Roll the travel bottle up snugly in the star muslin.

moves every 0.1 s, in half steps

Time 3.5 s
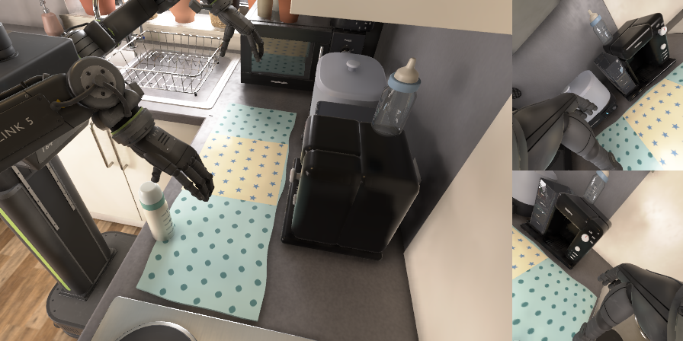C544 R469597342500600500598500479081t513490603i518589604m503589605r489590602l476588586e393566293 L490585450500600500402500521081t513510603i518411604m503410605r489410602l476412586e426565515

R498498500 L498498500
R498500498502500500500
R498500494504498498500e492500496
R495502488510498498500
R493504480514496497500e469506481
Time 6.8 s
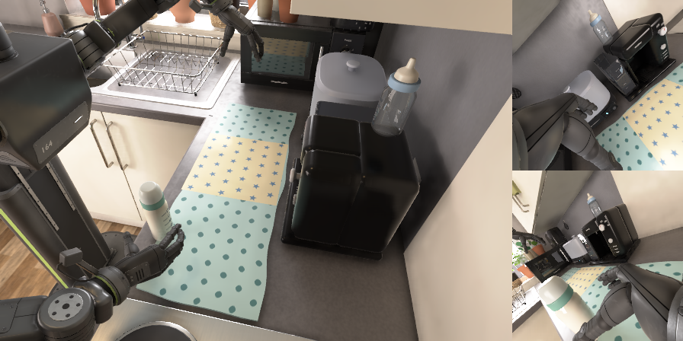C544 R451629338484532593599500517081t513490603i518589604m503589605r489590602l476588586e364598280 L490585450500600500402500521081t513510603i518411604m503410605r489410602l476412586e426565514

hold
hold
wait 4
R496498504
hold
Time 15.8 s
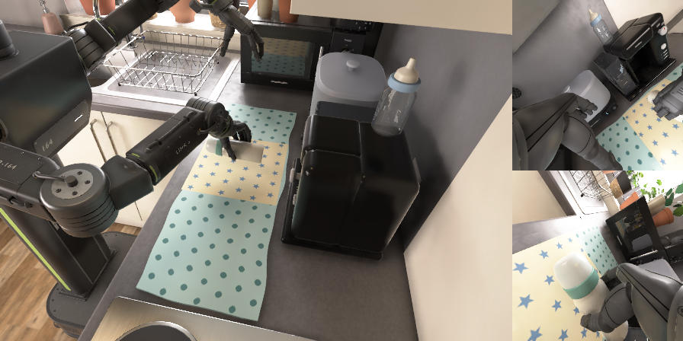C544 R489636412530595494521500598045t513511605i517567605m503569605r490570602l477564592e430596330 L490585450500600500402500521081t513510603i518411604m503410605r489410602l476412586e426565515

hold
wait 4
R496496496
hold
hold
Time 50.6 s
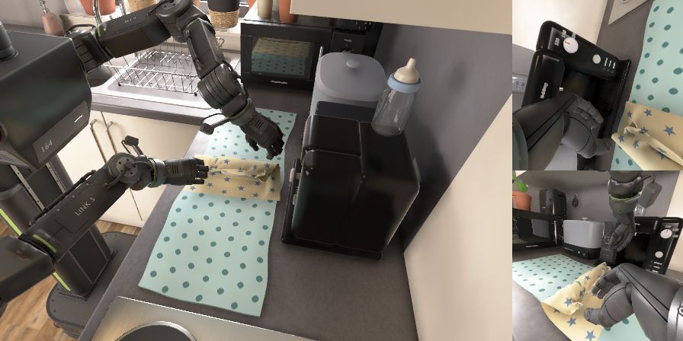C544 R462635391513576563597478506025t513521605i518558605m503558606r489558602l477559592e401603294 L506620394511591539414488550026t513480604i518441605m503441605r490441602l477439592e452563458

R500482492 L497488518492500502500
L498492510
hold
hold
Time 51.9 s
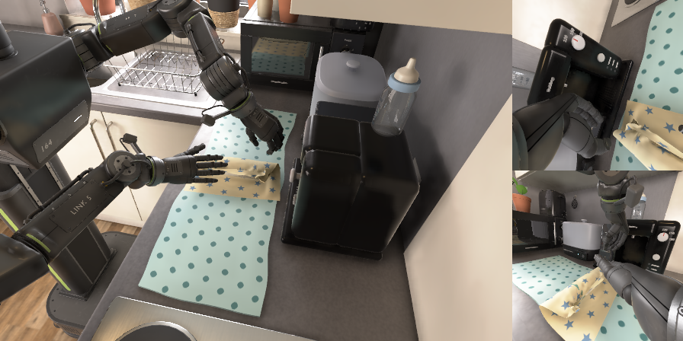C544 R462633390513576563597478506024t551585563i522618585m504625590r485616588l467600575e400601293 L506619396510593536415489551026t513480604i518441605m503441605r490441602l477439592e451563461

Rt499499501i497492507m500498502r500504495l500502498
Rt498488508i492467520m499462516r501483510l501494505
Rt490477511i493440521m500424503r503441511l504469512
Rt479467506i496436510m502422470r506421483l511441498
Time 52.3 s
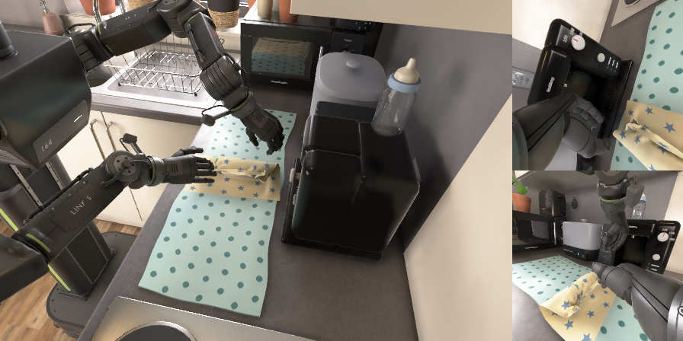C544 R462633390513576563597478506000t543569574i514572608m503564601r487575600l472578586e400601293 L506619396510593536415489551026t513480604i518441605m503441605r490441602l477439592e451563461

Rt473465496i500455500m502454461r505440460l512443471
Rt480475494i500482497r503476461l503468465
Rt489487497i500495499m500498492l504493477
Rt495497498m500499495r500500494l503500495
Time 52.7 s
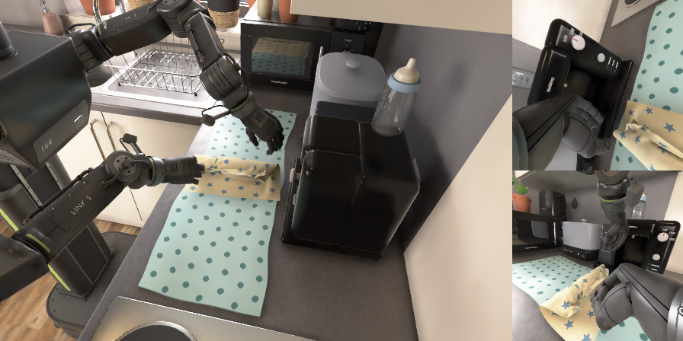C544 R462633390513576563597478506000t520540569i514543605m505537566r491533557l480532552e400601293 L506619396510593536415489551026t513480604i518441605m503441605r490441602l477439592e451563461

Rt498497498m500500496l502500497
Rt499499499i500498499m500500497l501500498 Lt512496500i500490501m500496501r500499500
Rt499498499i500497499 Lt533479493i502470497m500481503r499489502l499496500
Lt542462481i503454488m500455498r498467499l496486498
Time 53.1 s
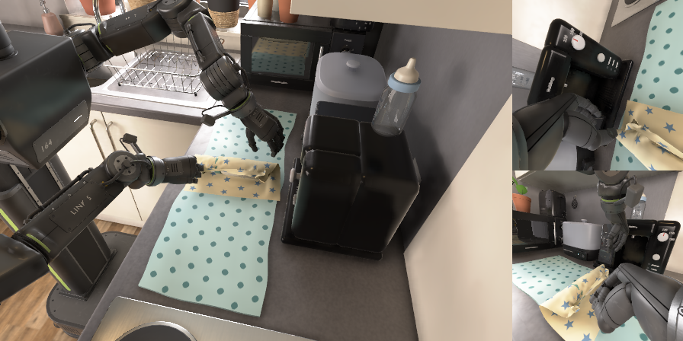C544 R462633390513576563597478506000t518538567i514541605m505537563r491533556l481532550e400601293 L506619396510593536415489551032t537469602i519420605m503428608r489433604l476437592e451563461

Lt529451468i504453478m500443485r497453490l493473493
Lt500450463i502472483m501455479r497457483l492468486
Lt490469475m501480486l495476486
Lt491488492i500496495m500492493l498489491
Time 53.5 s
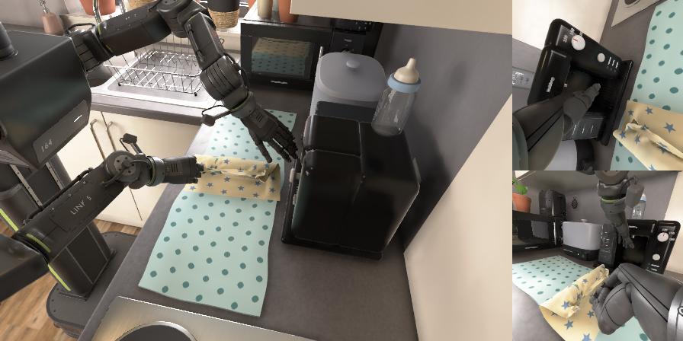C544 R462633390513576563597478506000t518537567i514540605m505537563r491533556l481532550e400601293 L506619396510593536415489551023t551415563i522384586m504376590r486385588l468402578e451563461

Lt498501502i498506506m500503502r500495496l499496496
Lt497512509i493531520m499535516r501516509l500504502
Lt489524511i492560522m500575504r503560510l504534511
Lt480533506i496565511m501577473r505580481l511561496
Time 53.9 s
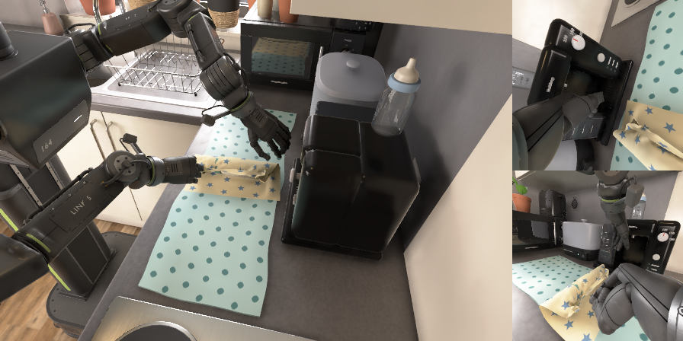C544 R462633390513576563597478506000t518537567i514540605m505537563r491533556l481532550e400601293 L506619396510593536415489551000t542431574i513427608m503434602r488426600l472423586e451563461

Lt474535496i499542501m502548458r505558458l512556473
Li501518497r502522461l503530467
Lt489514497i500505499r501503482l505507478
Lt495503496m500501497
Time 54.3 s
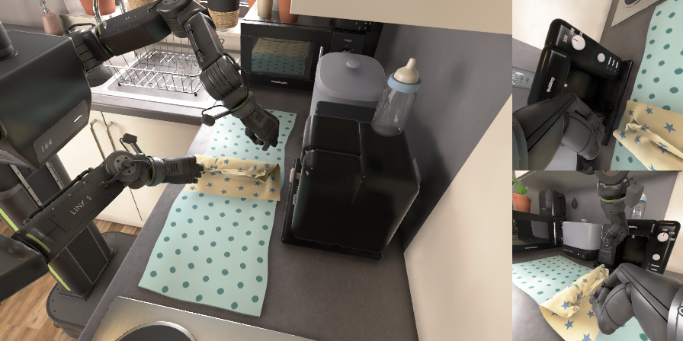C544 R462633390513576563597478506000t518537567i514540605m505537563r491533556l481532550e400601293 L506619396510593536415489551000t520461570i514456606m505463563r491466556l481468553e451563461

Lt497503498i500504499l501500496
R500498504 L496500502498502502500m500500499
R500498506498500500500 L496502504498506504500
R503498512496500500500 L496504506496512506500
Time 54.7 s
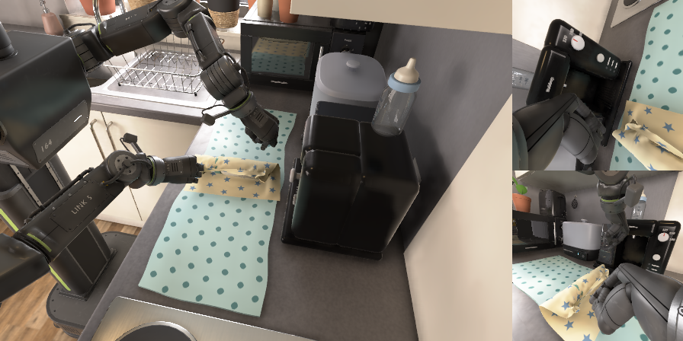C544 R462633390513577563597478506000t518537567i514540605m505537563r491533556l481532550e400601293 L506619396509593535416488552000t518463568i514460605m505464562r492466556l481468550e451563461

R505498518494500500500 L496506510494518508500
R507496522492500500500 L497510512492524510500
R509496524490500500500 L497512514491528512500
R509496524490500502500 L495516514489532515500
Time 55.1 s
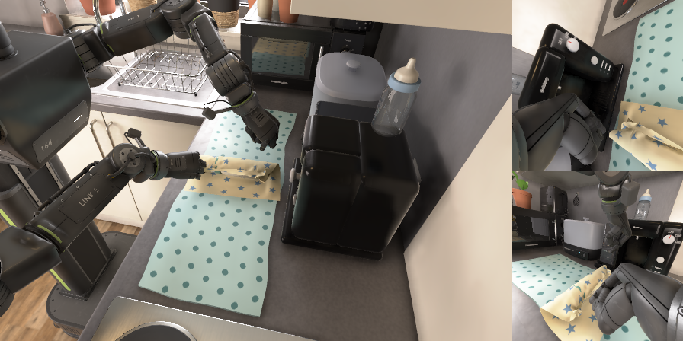C544 R464632393513579560597479507000t518537567i514540605m505537563r491533556l481532550e404600295 L506621397508595531423486563000t517463568i514460605m505464562r492466556l481468550e452565466

R511498524490500502500 L495516514487534515500e502526538
R509498524490500502500e531482523 L493518514487536515500
R509498522490500500500 L495520512489536513500
R509496522490500500500 L494520510489536513500
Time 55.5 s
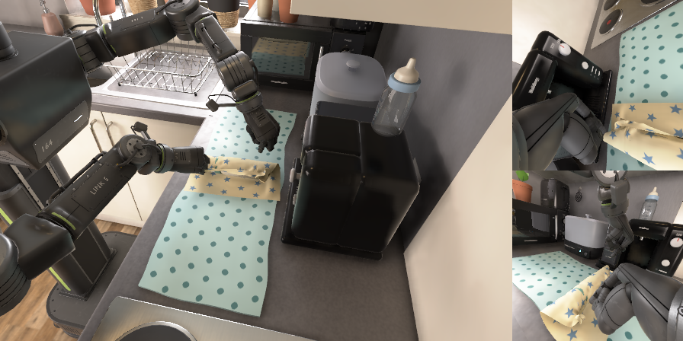C544 R466632396512582556598480508000t518537567i514540605m505537563r491533556l481532550e409598299 L505624399506597524438485577000t517463568i514460605m505464562r492466556l481468550e452569472

R509498522490500500500 L494520510488534511500
R509498520490500502500 L494522510486534511500
R511500520490500502500 L494520510486534509500
R511502520490500502500 L494522508486536509500
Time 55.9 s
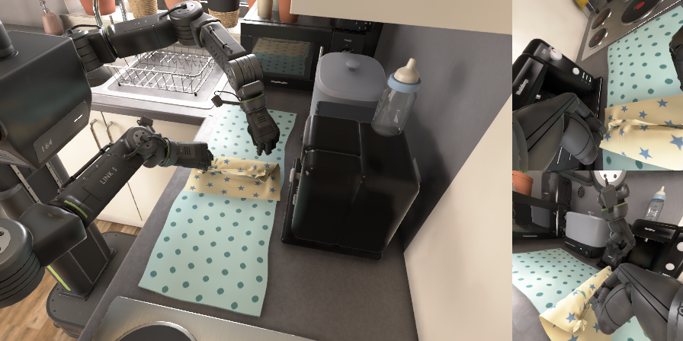C544 R467632399511585551598482509000t518537567i514540605m505537563r491533556l481532550e413596302 L504627400504599517453487588000t517463568i514460605m505464562r492466556l481468550e453574476

R509506522490500502500 L494522508486536507500
R511510520490500500500 L494524508486536507500
R509512520490500500500 L494526508486536507500
R509514520490500500500 L494528508486536507500
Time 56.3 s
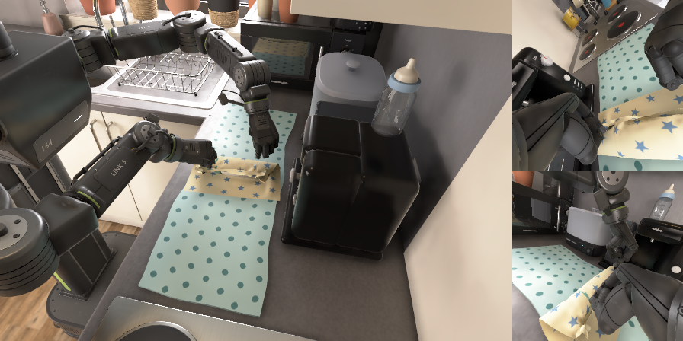C544 R469634402510588547598483510000t518537567i514540605m505537563r491533556l481532550e416595307 L504631401503600509471492595000t517463568i514460605m505464562r492466556l481468550e453581479

R509516518490500502500 L492526506486536507500
R509518516492500502500 L494524504488532505500
R509516514 L494522504488528503500
R505514512494500500500 L494518502490522502500
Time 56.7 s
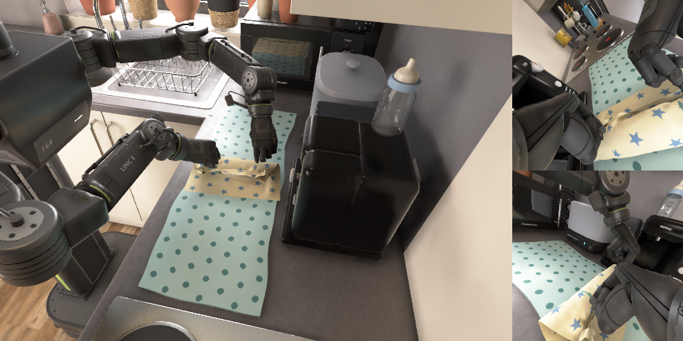C544 R471637404509590543598485511000t518537567i514540605m505537563r491533556l481532550e419596310 L503635402501600502488498599000t517463568i514460605m505464562r492466556l481468550e453587480

R504510508 L494512502494516502500
L496508502496510502500
L496502500498506500500
hold
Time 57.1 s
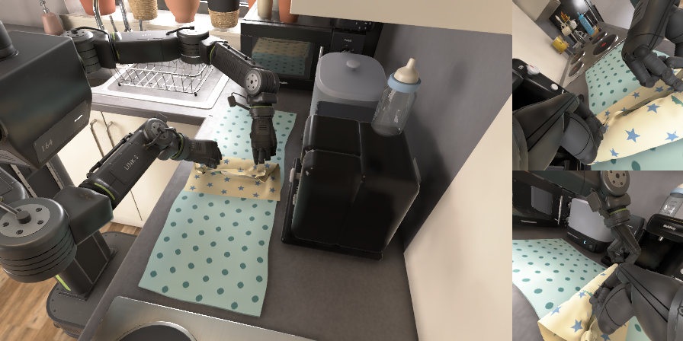C544 R472638405509590542598485511000t518537567i514540605m505537563r491533556l481532550e420596312 L503637402500600500494500600000t517463568i514460605m505464562r492466556l481468550e453590480

hold
hold
R496502500 L498504498
R494506498 L498508494
L498508494
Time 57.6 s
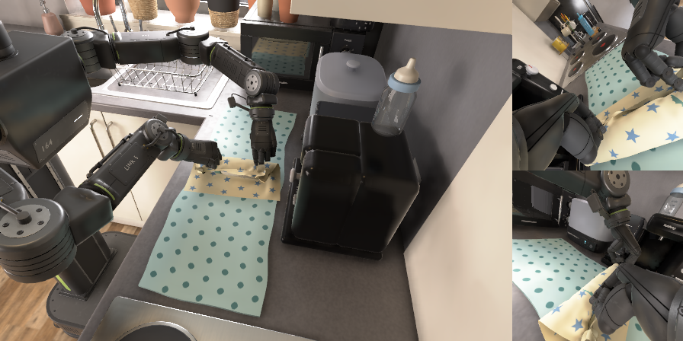C544 R471639405509590542598485511000t518537567i514540605m505537563r491533556l481532550e420596312 L503637401500600500494500600000t517463568i514460605m505464562r492466556l481468550e453590479

hold
R498500502 L498500502
R500498506 L498498508
R503498512e511494516 L499498516
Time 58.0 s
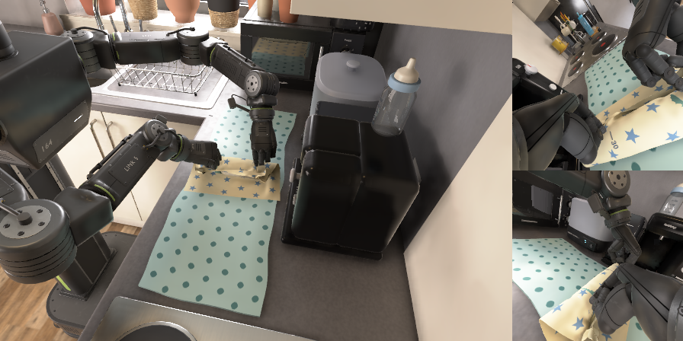C544 R471639405509590542598485511000t518537567i514540605m505537563r491533556l481532550e420597312 L503638402500600500494500600000t517463568i514460605m505464562r492466556l481468550e454591479

R503498518 L501496522e498496508
R503498524 L503496526
R503496528 L503496530
R501498530 L503498530
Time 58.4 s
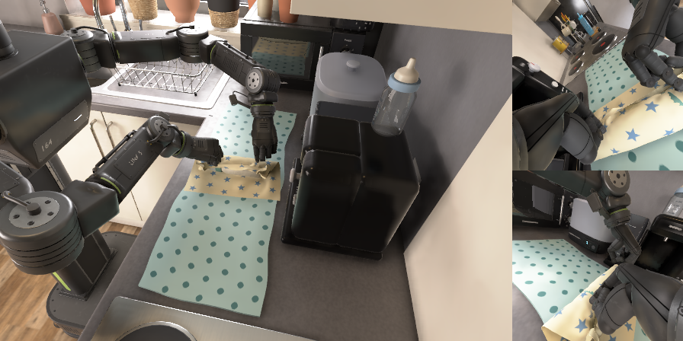C544 R472639408509590542598485511000t518537567i514540605m505537563r491533556l481532550e422596315 L504637405500600500494500600000t517463568i514460605m505464562r492466556l481468550e453590481

R501498528 L503500530
R501500524 L503500526
R503500520 L503502524
R501500514 L503500518
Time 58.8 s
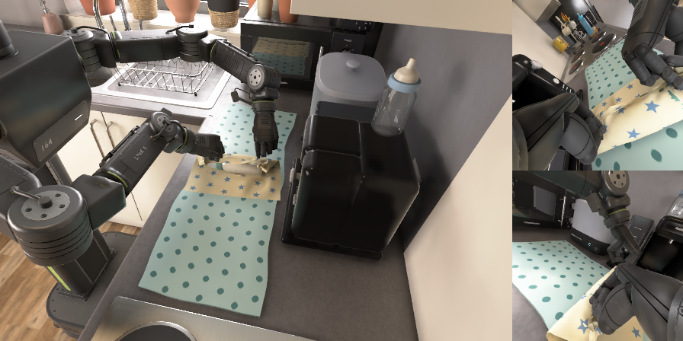C544 R473639412509590542598485511000t518537567i515540604m505537563r491533556l481532550e424596318 L505637410500600500494500600000t517463568i514460604m505464562r492466556l481468550e452591484

R500500510
L500500506i500499500
hold
hold
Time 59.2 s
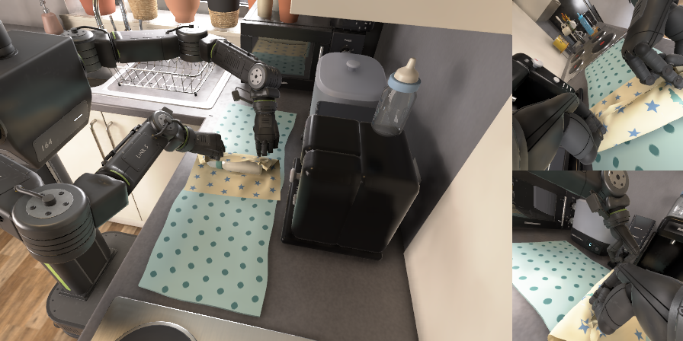C544 R473639413509590542598485511000t518537567i515539604m505537563r491533556l481532550e425596319 L505638411500600500494500600000t517463568i515462604m505464562r492466556l481468550e452591485

R498498500
Ri500501500 Li500499500
hold
Li500499500
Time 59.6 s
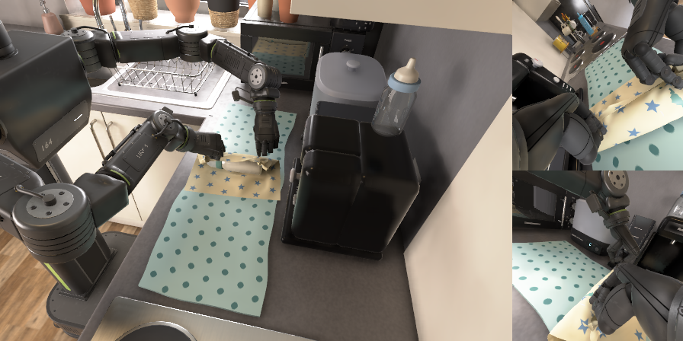C544 R473639413509590542598485511000t518537567i515540604m505537563r491533556l481532550e425596319 L505638411500600500494500600000t517463568i515463604m505464562r492466556l481468550e452591485

Ri500501501 Li499497501
hold
Ri500499500 L496498498i500499501
Ri500499500 Li500499500
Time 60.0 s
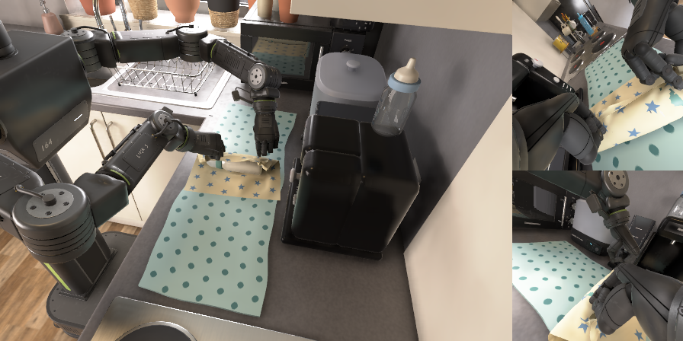C544 R473639413509590542598485511000t518537567i515540605m505537563r491533556l481532550e425596319 L505638411500600500494500600000t517463568i515461604m505464562r492466556l481468550e452591485

Ri500501500 Li500499500
Ri500501500
hold
hold
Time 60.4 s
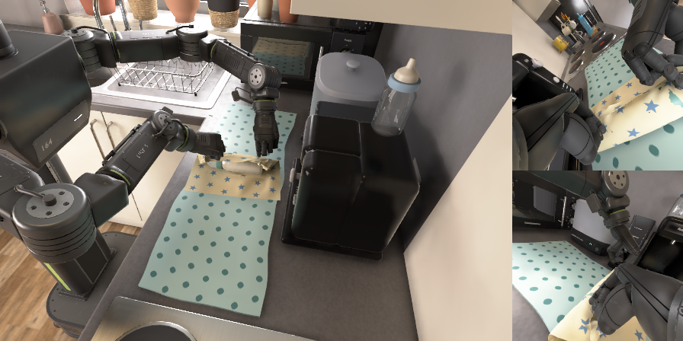C544 R473639413509590542598485511000t518537567i515538604m505537563r491533556l481532550e425596319 L505638411500600500494500600000t517463568i515460604m505464562r492466556l481468550e452591485

Ri500501500
hold
Ri500501500
Ri500501500
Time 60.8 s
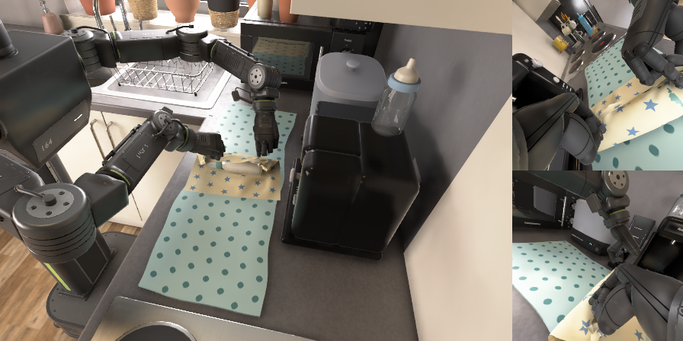C544 R473639413509590542598485511000t518537567i515538604m505537563r491533556l481532550e425596319 L505638411500600500494500600000t517463568i515460604m505464562r492466556l481468550e452591485

hold
Ri500501500
hold
Ri500501500
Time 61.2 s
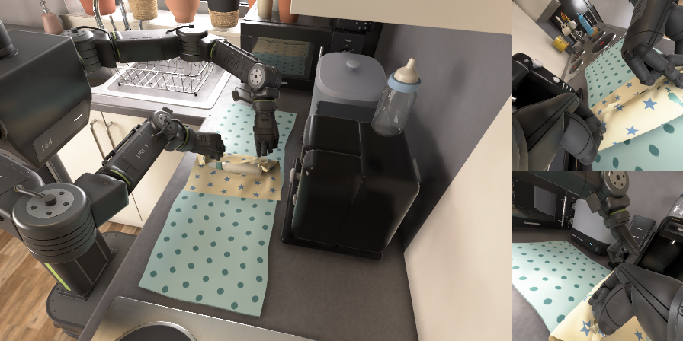C544 R473639413509590542598485511000t518537568i515537604m505537563r491533556l481532550e425596319 L505638411500600500494500600000t517463568i515460604m505464562r492466556l481468550e452591485

hold
hold
Ri500501500
hold
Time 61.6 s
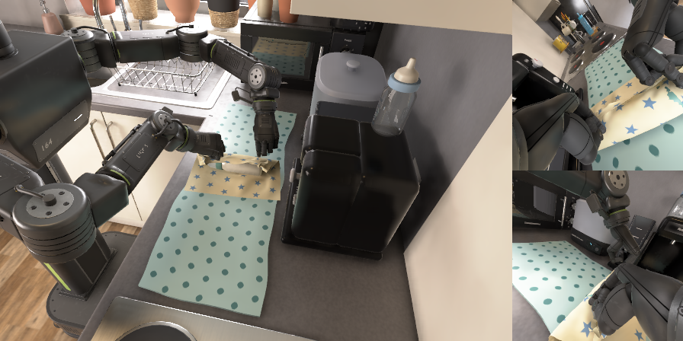C544 R473639413509590542598485511000t518537568i515537603m505537563r491533556l481532550e425596319 L505638411500600500494500600000t517463568i515460604m505464562r492466556l481468550e452591485

hold
hold
hold
hold
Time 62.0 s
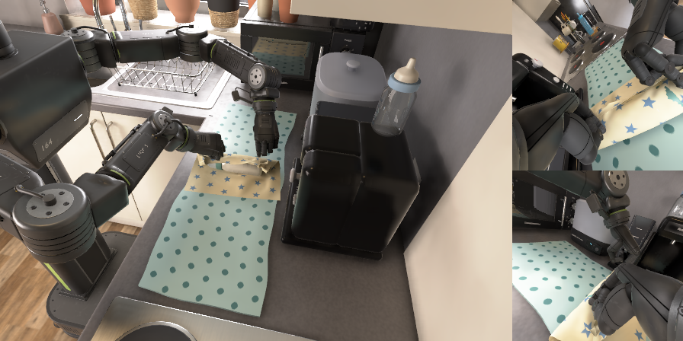C544 R473639413509590542598485511000t518537568i515537603m505537563r491533556l481532550e425596319 L505638411500600500494500600000t517463568i515460604m505464562r492466556l481468550e452591485

hold
L500496498
R498498498 L502494498
R496496494 L506490496
R496496492 L508490494
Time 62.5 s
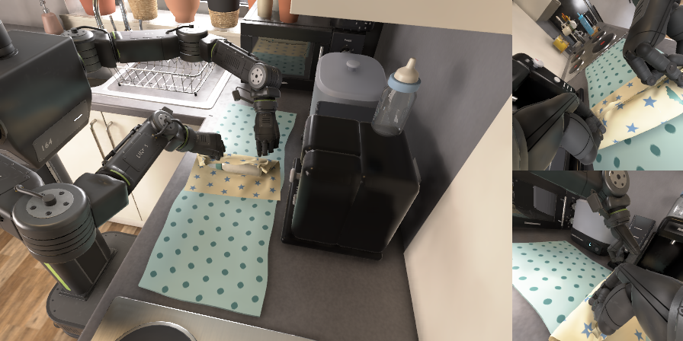C544 R473639413509590542598485511000t518537568i515537603m505537563r491533556l481532550e425596319 L506637410500600500494500600000t517463568i515460604m505464562r492466556l481468550e452591484

R496496490 L512494491
R495498488 L513498487
R493498486 L515506485
R493498482 L513512481
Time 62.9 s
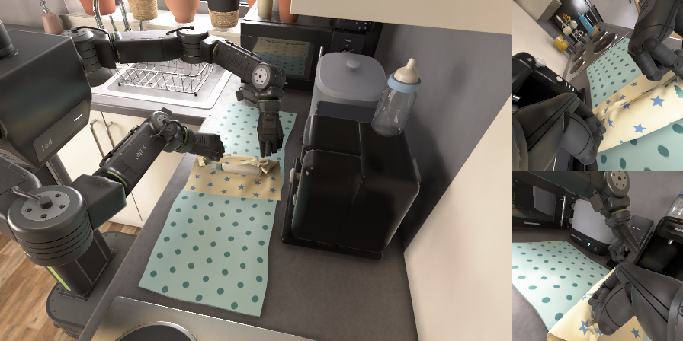C544 R473638412509590542598485511000t518537568i515537603m505537563r491533556l481532550e424596318 L508637409500600500494500600000t517463568i515460604m505464562r492466556l481468550e453591481

R493500482 L507514480
R493502484 L501514478
R495502484 L497512476
R493504484 L495510476
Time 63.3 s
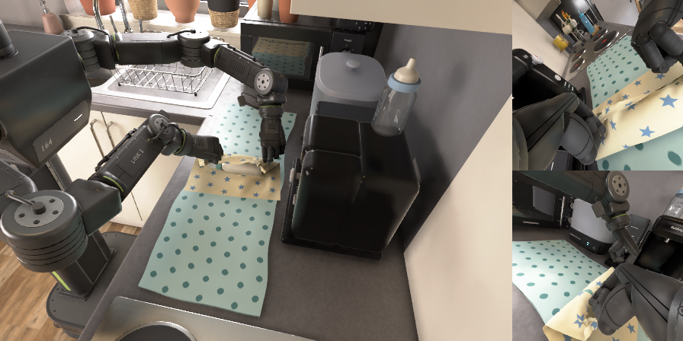C544 R472639409509590542598485511000t518537568i515537603m505537563r491533556l481532550e423596316 L509639406500600500494500600000t517463568i515460604m505464562r492466556l481468550e454592478

R493504484 L495508476
R493506484 L493508476
R495506484 L493508476
R493510482 L493508476
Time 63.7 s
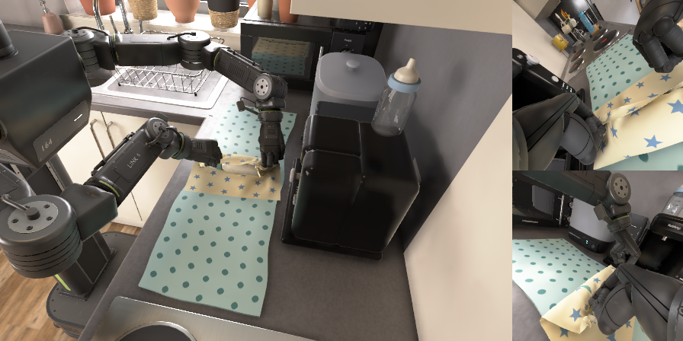C544 R472639407509590542598485511000t518536568i515537603m505537563r491533556l481532550e421597314 L508641402500600500494500600000t517463568i515460604m505464562r492466556l481468550e454593475

R493512482 L497508478
R491516482 L499510478e505500476
R491520484e491508488 L501512482
R489522488 L503514484
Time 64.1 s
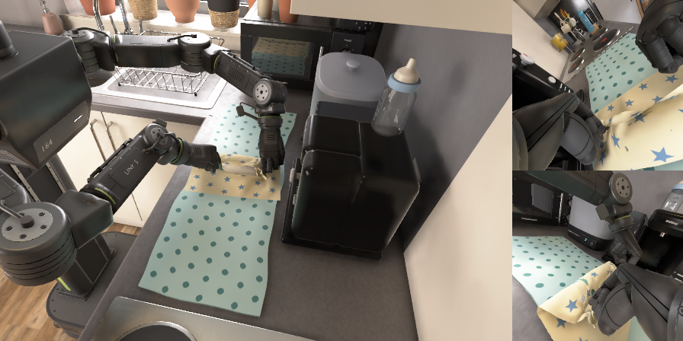C544 R471642404509590542598485511000t518536568i515537603m505537563r491533556l481532550e420598311 L508642399500600500494500600000t517463568i515460604m505464562r492466556l481468550e455593472

R492520494 L501514488
R492520498 L502516492
R494518500 L502514496
R496516500 L502512498
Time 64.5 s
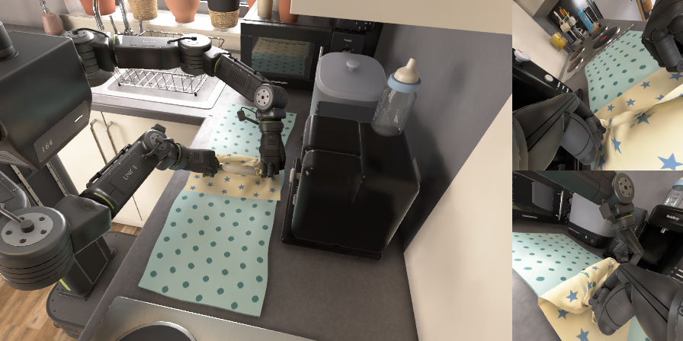C544 R470645404509590542598485511000t518536568i515537603m505537563r491533556l481532550e419600311 L509645397500600500494500600000t517463568i515460604m505464562r492466556l481468550e455594470

R498510502 L502508500
R498506502
hold
hold
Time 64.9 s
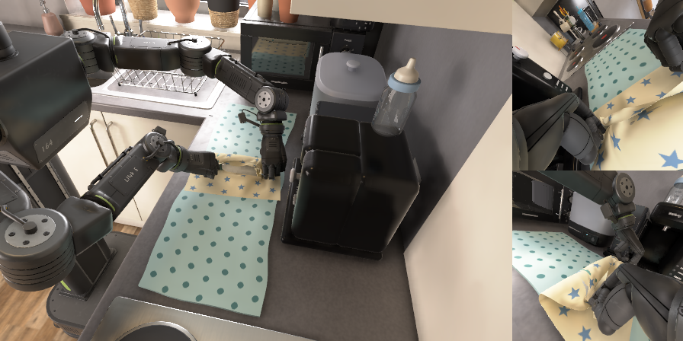C544 R470647404509590542598485511000t518536568i515537603m505537563r491533556l481532550e419601311 L510646397500600500494500600000t517463568i515460604m505464562r492466556l481468550e455595470

R498500502 L498498500
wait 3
R498496498 L498496498
R498494498 L498494498
R500490498500502500500 L500490496
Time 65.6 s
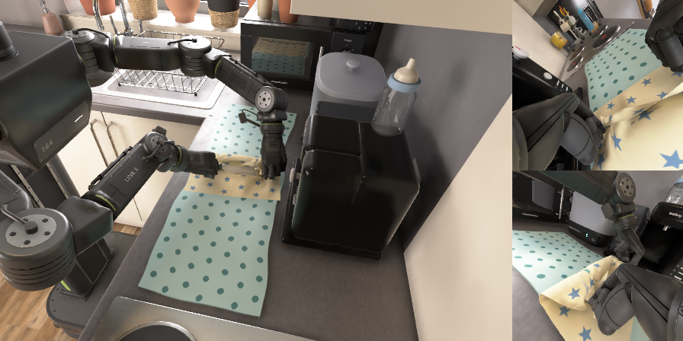C544 R470646404509590542598485511000t518536568i515537603m505537563r491533556l481532550e419601311 L510646397500600500494500600000t517463568i515460604m505464562r492466556l481468550e455595469

R500488498500502498500 L500486496
R502484496500504498500 L502480496
R504480496498506496500 L502476496
R508474498498510494500 L502470496
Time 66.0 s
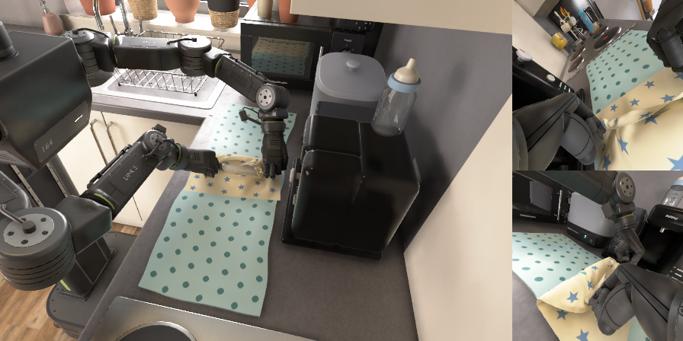C544 R470645403510590541598484509000t518536568i515537603m505537563r491533556l481532550e419600311 L511644396500600500494500600000t517463568i515460604m505464562r492466556l481468550e456594468

R510470504498512490500 L502466498
R516470509497516488500 L502458502498500500500
R521472517497518484500 L502452508496502500500
R527474521497522484500 L503444520492504500500
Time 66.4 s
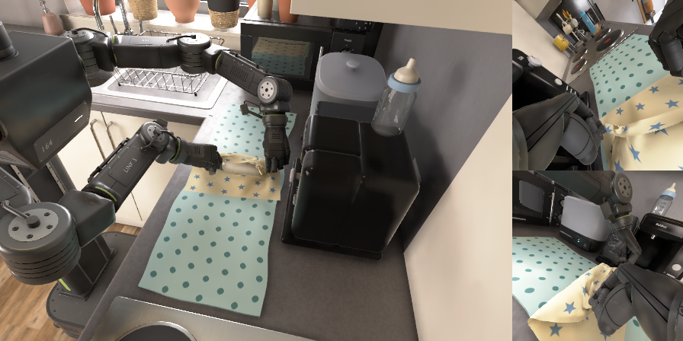C544 R473640404518590539598479503000t518536568i515537603m505537563r491533556l481532550e421600313 L511638396500600499495501600000t517463568i515460604m505464562r492466556l481468550e456592468

R529478523497522482500e526500545 L504442534486508501500
R531482519495522482500 L504442548482510501500
R531488515495520484500 L504446554480510501500
R528492509497518486500 L503458556480510501500
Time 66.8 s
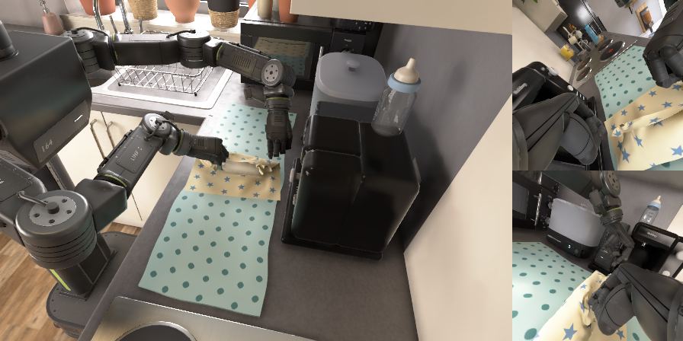C544 R478637407530589534595471492000t518536568i515537603m505537563r491533556l481532550e425600320 L512629402500600491499509600000t517463568i515460604m505464562r492466556l481468550e455590473

R526496503497514488500 L500472552482510501500
R524500499500512490500 L498484550484508501500
R520502497 L498492548486508501500
R516504493 L496494544486508501500
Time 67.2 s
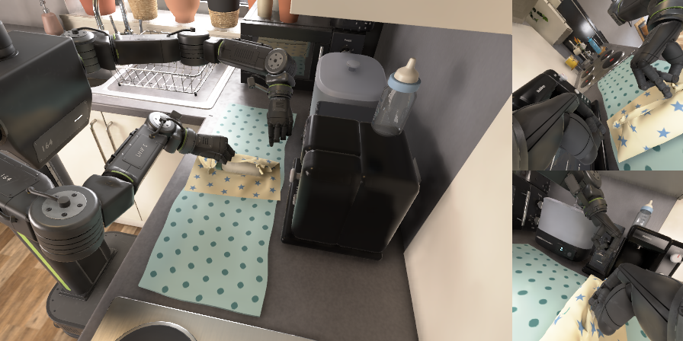C544 R483637407537587531593466486000t518536568i515537603m505537563r491533556l481532550e426601323 L513626410499598482503518598000t517463568i515460604m505464562r492466556l481468550e454592479

R511506487500502498500 L494494542486508503500e491508522
R507506482 L490494541486508503500
R505508480 L488494541486508503500
R505508480 L486494541488508501500
